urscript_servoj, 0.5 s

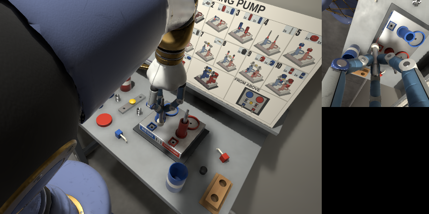R joints -91 -26 -84 110 -27 75 26, 411 -74 227, -1 0 -100, 98 -18 0, 6, tips 0 -12 145, 10 6 146, -8 5 146. Torso joints 529. Base. Camera 105 -231 589, 61 32 -73, 54 -84 8
servoj([-1.5957, -0.4498, -1.4723, 1.9215, -0.4665, 1.3041, 0.4451])
rq_move(244)
set_thumb([0.000, -0.012, 0.145])
set_index([0.010, 0.006, 0.146])
set_middle([-0.008, 0.005, 0.146])
set_torso([0.529])
set_base([0.000, 0.000, 0.0000])

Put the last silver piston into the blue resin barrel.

servoj([-2.1152, -0.5462, -1.8094, 1.6740, -0.5393, 1.3579, 0.5676])
rq_move(255)
set_thumb([0.000, -0.001, 0.140])
set_index([-0.004, -0.003, 0.137])
set_middle([0.006, -0.003, 0.137])
